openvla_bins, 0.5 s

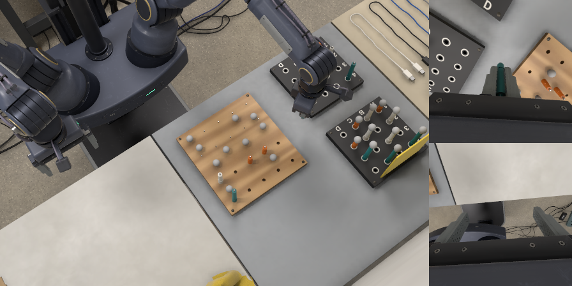R -332 32 1100, 5 40 92, -83 53 -19, 110. L 246 -88 1294, 4 40 92, -45 82 -34, 11. Base. Camera 2063, -5 -40 -92

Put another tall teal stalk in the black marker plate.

128 128 128 128 128 128 255 181 71 164 128 132 135 0 128 128 128
